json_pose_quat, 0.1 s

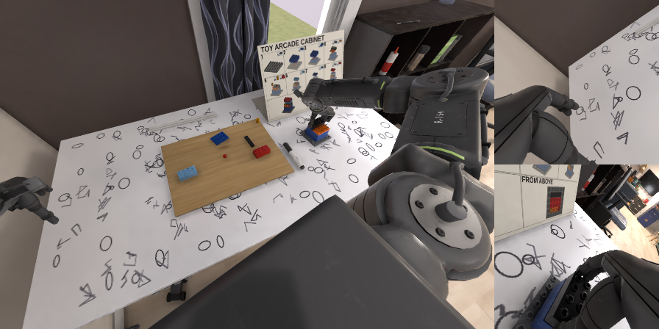R 437 -596 772, 1 0 -100, -2 -100 0, 60, tips 12 3 105, 20 75 105, 5 75 105, -8 36 47, -18 35 43. L 490 241 903, 0 0 -100, -99 -17 0, 81, tips 12 8 104, 20 -86 105, 5 -87 105, -9 -34 55, -18 -33 50. Base. Head -33 55. Camera 113 -40 1284, 48 -32 -82, -55 -84 0
{"right": {"position": [0.437, -0.596, 0.772], "rotation": [0.001, -1.000, 0.012, -0.007], "gripper": 0.060, "thumb": [0.012, 0.003, 0.105], "index": [0.020, 0.075, 0.105], "middle": [0.005, 0.075, 0.105], "ring": [-0.008, 0.036, 0.047], "little": [-0.018, 0.035, 0.043]}, "left": {"position": [0.490, 0.241, 0.903], "rotation": [0.001, -0.765, 0.644, 0.002], "gripper": 0.081, "thumb": [0.012, 0.008, 0.104], "index": [0.020, -0.086, 0.105], "middle": [0.005, -0.087, 0.105], "ring": [-0.009, -0.034, 0.055], "little": [-0.018, -0.033, 0.050]}, "base": [0.000, 0.000, 0.000], "head": [-0.580, 0.953]}

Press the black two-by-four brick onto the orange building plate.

{"right": {"position": [0.437, -0.596, 0.770], "rotation": [0.002, -1.000, 0.011, -0.006], "gripper": 0.062, "thumb": [0.012, 0.002, 0.105], "index": [0.020, 0.077, 0.105], "middle": [0.005, 0.077, 0.105], "ring": [-0.009, 0.036, 0.046]}, "left": {"position": [0.490, 0.240, 0.903], "thumb": [0.013, 0.008, 0.104], "index": [0.020, -0.085, 0.105]}}
